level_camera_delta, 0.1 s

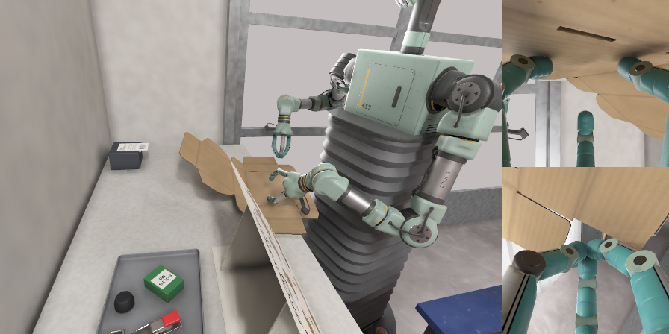R 181 515 1184, -2 92 -40, 3 40 92, 0, tips 0 -6 146, 7 5 147, -6 6 147. L 134 517 868, -49 59 64, -51 40 -76, 67, tips 0 41 147, 36 -20 146, -36 -21 147. Base. Camera 549, 4 44 90, 100 -8 0

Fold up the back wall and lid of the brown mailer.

R504523500503503499500t500504499i496498498m505497498 L501505500501500498504t500506500i500500501m500500500 B500500500
